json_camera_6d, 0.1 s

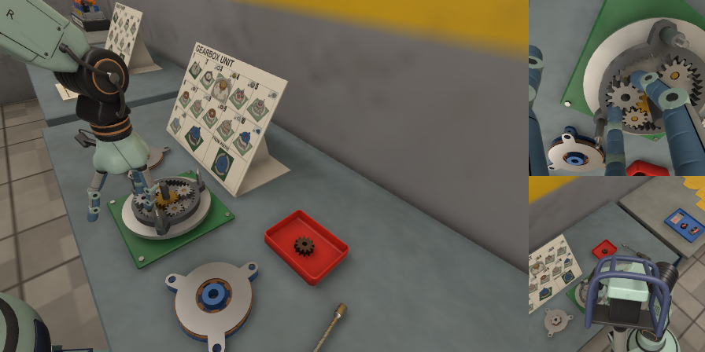R -261 44 552, -3 78 62, 78 -37 51, 75, tips 0 -85 146, 24 11 154, -23 10 153. Base. Camera 465, 3 -78 -62
{"arm": {"position": [-0.261, 0.044, 0.552], "rotation": [-0.627, -0.496, 0.601, 0.779, -0.372, 0.505], "gripper": 0.075, "thumb": [0.000, -0.085, 0.146], "index": [0.024, 0.011, 0.154], "middle": [-0.023, 0.010, 0.153]}, "base": [0.000, 0.000, 0.000]}

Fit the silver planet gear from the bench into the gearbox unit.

{"arm": {"position": [-0.260, 0.047, 0.554], "rotation": [-0.626, -0.498, 0.600, 0.779, -0.372, 0.504], "gripper": 0.060, "thumb": [0.000, -0.084, 0.146], "index": [0.010, 0.008, 0.150], "middle": [-0.010, 0.008, 0.150]}, "base": [0.000, 0.000, 0.000]}
